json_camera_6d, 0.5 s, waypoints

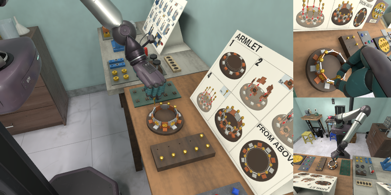R 27 3 680, 0 81 58, 77 37 -52, 0, tips 16 36 124, 17 55 125, 7 45 62, -10 43 56, -22 41 51. Base. Camera 525, -7 -76 -64
{"arm": {"position": [0.027, 0.003, 0.680], "rotation": [0.639, -0.445, 0.628, 0.769, 0.373, -0.519], "gripper": 0.000, "thumb": [0.016, 0.036, 0.124], "index": [0.017, 0.055, 0.125], "middle": [0.007, 0.045, 0.062], "ring": [-0.010, 0.043, 0.056], "little": [-0.022, 0.041, 0.051]}, "base": [0.000, 0.000, 0.000]}

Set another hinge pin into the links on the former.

{"arm": {"position": [0.027, 0.011, 0.689], "rotation": [0.648, -0.439, 0.622, 0.762, 0.375, -0.528], "gripper": 0.000, "thumb": [0.017, 0.048, 0.119], "index": [0.019, 0.041, 0.120], "middle": [0.007, 0.045, 0.062], "ring": [-0.010, 0.043, 0.056], "little": [-0.021, 0.041, 0.052]}, "base": [0.000, 0.001, -0.001]}
